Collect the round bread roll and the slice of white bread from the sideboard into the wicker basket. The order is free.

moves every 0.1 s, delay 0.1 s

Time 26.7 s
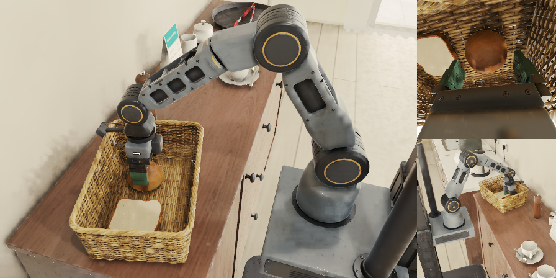C541 R461671419500600500508500600094e534578410

R500448500
R500450500
R501457500
R500468500
R500481500
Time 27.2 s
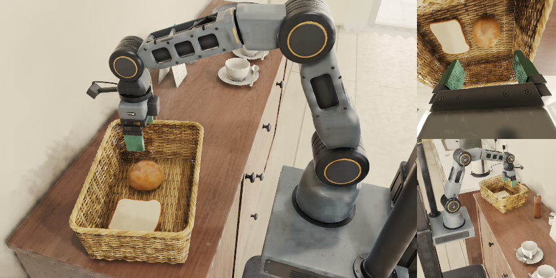C541 R461643419500600500508500600094e544573408

hold
R500499500
hold
hold
hold
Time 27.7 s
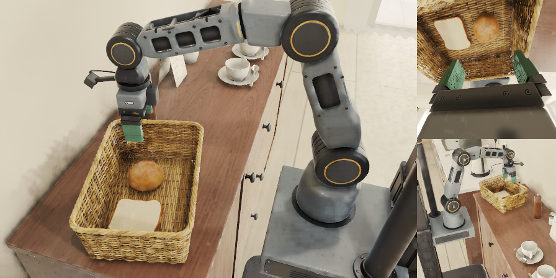C541 R461638419500600500508500600094e544573408

hold
hold
hold
hold
hold
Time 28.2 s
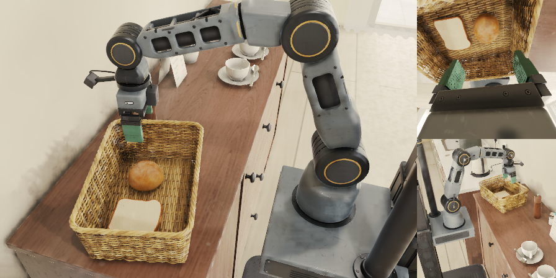C541 R461638419500600500508500600094e544573408

hold
hold
hold
hold
hold
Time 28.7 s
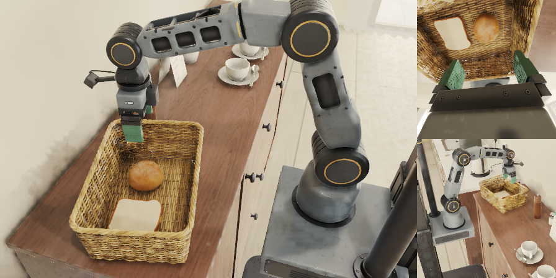C541 R461638419500600500508500600094e544573408

done
